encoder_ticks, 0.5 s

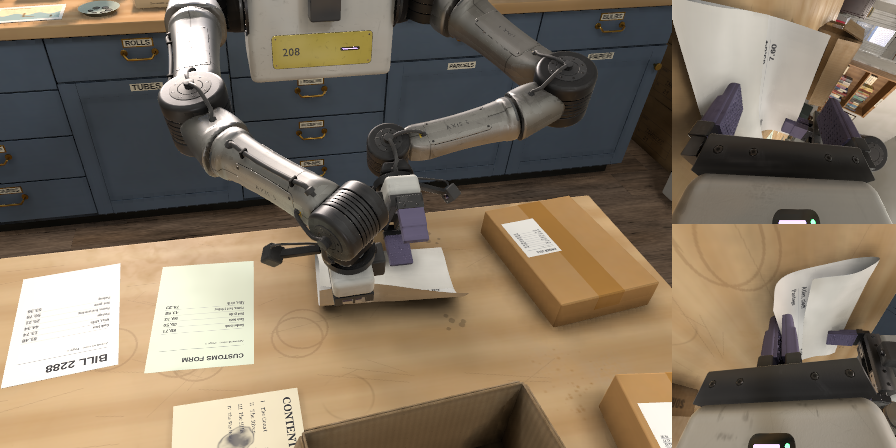R joints 82 6 -82 44 92 -98 -50, 647 -61 916, -26 8 -96, -97 2 26, 2. L joints 80 26 -102 113 12 -83 9, 573 50 920, 88 -2 -47, 47 0 88, 94. Torso joints 279. Base. Camera 1201 -194 1503, -76 16 -63, 19 98 1
2985,2122,1113,2549,3099,928,1476,2,2958,2344,892,3328,2188,1107,2154,94,279,0,0,2048

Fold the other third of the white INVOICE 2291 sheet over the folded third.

2986,2123,1114,2551,3099,927,1477,0,2952,2343,890,3324,2182,1110,2156,94,279,0,0,2048
